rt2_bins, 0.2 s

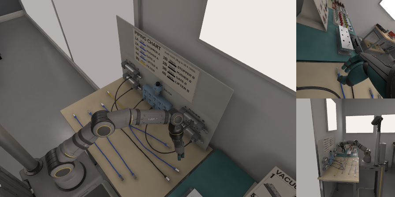R 528 -279 131, 23 3 -97, -63 -76 -17, 20, tips 13 23 104, 18 55 105, 3 56 105. Base. Camera 106 -515 1058, 43 49 -75, 76 -65 1

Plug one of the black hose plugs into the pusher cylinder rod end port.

0 116 125 125 132 134 100 192 128 128 128 128 128 128 128 128 128 128 128 128
